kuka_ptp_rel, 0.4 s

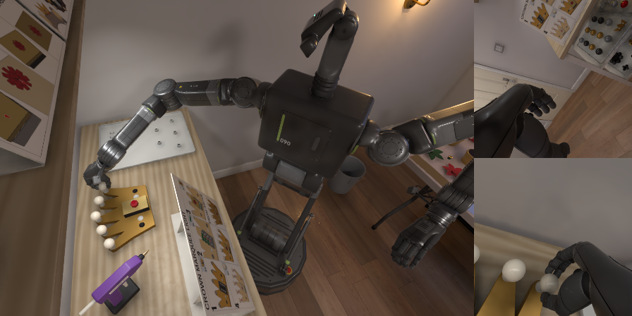R joints 30 72 -45 77 40 -61 77, 431 -634 59, 0 1 -100, 47 -88 -1, 27, tips 14 23 124, 24 64 126, 6 66 125, -10 40 62, -21 40 56. L joints 39 138 -114 139 57 26 -30, 113 434 162, 36 27 -89, -77 63 -11, 60, tips 15 -9 124, 21 -84 125, 4 -84 125, -12 -85 122, -27 -84 111. Torso joints 373. Base. Camera 632 90 896, -58 -31 -75, -53 85 5

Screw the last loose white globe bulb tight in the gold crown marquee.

R: PTP_REL {A1 11.34, A2 -14.73, A3 2.16, A4 -16.45, A5 -8.56, A6 -27.30, A7 24.65}
R: GRIP(12.4)
R: SET_ring({ring_x 0.1, ring_y 0.5, ring_z -3.2})
R: SET_little({little_x -0.4, little_y 0.0, little_z -2.3})
L: PTP_REL {A1 0.11, A2 -0.08, A3 -0.10, A4 -0.04, A5 0.04, A6 -0.05, A7 -0.09}
